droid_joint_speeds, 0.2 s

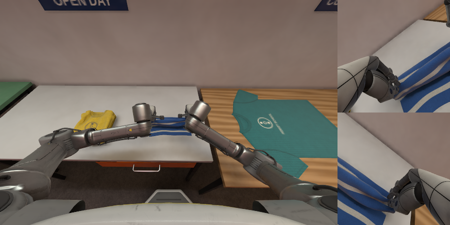R joints 25 28 -46 118 7 -91 58, 575 -121 908, 0 0 -100, 100 0 0, 0, tips 18 47 133, 25 59 136, 7 59 136, -11 53 132. L joints 39 39 -66 121 14 -88 80, 564 100 908, 0 -1 -100, -100 0 0, 0, tips 19 -49 132, 26 -60 136, 6 -58 135, -11 -54 132. Torso joints 806. Base. Head 0 50. Camera 132 0 1500, 64 0 -77, 0 -100 0

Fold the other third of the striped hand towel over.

[-0.20, 0.01, -0.10, 0.07, -0.18, 0.08, 0.05, 1.00, 0.000, 0.000, 0.000, 0.000, 0.000, 0.000, 0.000, 0.000, 0.000, 0.000, 0.000, 0.000, -0.18, -0.01, -0.11, 0.06, -0.23, 0.01, 0.06, 1.00, 0.000, 0.000, 0.000, 0.000, 0.000, 0.000, 0.000, 0.000, 0.000, 0.000, 0.000, 0.000, 0.001, 0.000, 0.000, 0.00, 0.00, 0.00]
